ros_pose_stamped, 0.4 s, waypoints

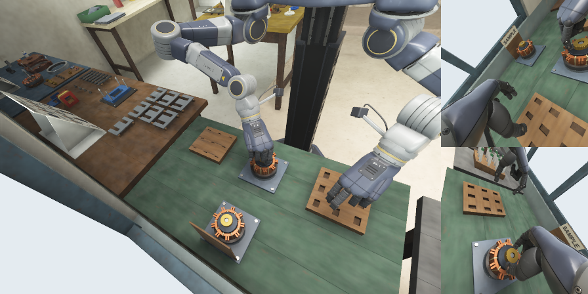R 425 0 895, 0 0 -100, 67 74 0, 18, tips 16 24 124, 14 70 125, 7 44 69, -9 41 62, -21 40 56. L 463 242 922, 0 0 -100, -91 43 0, 64, tips 15 -7 124, 23 -86 125, 6 -86 125, -10 -40 66, -21 -39 60. Base. Camera 780 165 1441, -46 -45 -77, -53 83 -17
right_pose: {position: {x: 0.4251, y: 0.0005, z: 0.8947}, orientation: {x: -0.358, y: -0.934, z: 0.001, w: 0.001}}
right_gripper: {position: 0.0184}
right_thumb: {thumb_x: 0.0161, thumb_y: 0.0240, thumb_z: 0.1242}
right_index: {index_x: 0.0145, index_y: 0.0704, index_z: 0.1252}
right_middle: {middle_x: 0.0066, middle_y: 0.0443, middle_z: 0.0690}
right_ring: {ring_x: -0.0094, ring_y: 0.0411, ring_z: 0.0620}
right_little: {little_x: -0.0213, little_y: 0.0403, little_z: 0.0559}
left_pose: {position: {x: 0.4634, y: 0.2422, z: 0.9219}, orientation: {x: 0.536, y: -0.844, z: -0.001, w: 0.001}}
left_gripper: {position: 0.0640}
left_thumb: {thumb_x: 0.0151, thumb_y: -0.0073, thumb_z: 0.1245}
left_index: {index_x: 0.0234, index_y: -0.0863, index_z: 0.1254}
left_middle: {middle_x: 0.0061, middle_y: -0.0864, middle_z: 0.1251}
left_ring: {ring_x: -0.0099, ring_y: -0.0403, ring_z: 0.0656}
left_little: {little_x: -0.0213, little_y: -0.0388, little_z: 0.0597}
base: {forward: 0.0000, left: 0.0000, turn_left: 0.000}

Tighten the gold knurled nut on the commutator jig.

right_pose: {position: {x: 0.4251, y: 0.0008, z: 0.8942}, orientation: {x: -0.358, y: -0.934, z: 0.002, w: 0.000}}
right_gripper: {position: 0.0123}
right_thumb: {thumb_x: -0.0044, thumb_y: 0.0295, thumb_z: 0.1242}
right_index: {index_x: 0.0341, index_y: 0.0649, index_z: 0.1253}
right_middle: {middle_x: 0.0066, middle_y: 0.0443, middle_z: 0.0683}
right_ring: {ring_x: -0.0095, ring_y: 0.0411, ring_z: 0.0622}
right_little: {little_x: -0.0208, little_y: 0.0404, little_z: 0.0551}
left_pose: {position: {x: 0.4635, y: 0.2424, z: 0.9217}, orientation: {x: 0.536, y: -0.844, z: -0.001, w: 0.001}}
left_gripper: {position: 0.0642}
left_thumb: {thumb_x: 0.0150, thumb_y: -0.0077, thumb_z: 0.1245}
left_index: {index_x: 0.0234, index_y: -0.0865, index_z: 0.1254}
left_middle: {middle_x: 0.0060, middle_y: -0.0866, middle_z: 0.1251}
left_ring: {ring_x: -0.0100, ring_y: -0.0401, ring_z: 0.0652}
left_little: {little_x: -0.0211, little_y: -0.0388, little_z: 0.0598}
base: {forward: -0.0002, left: 0.0002, turn_left: 0.000}
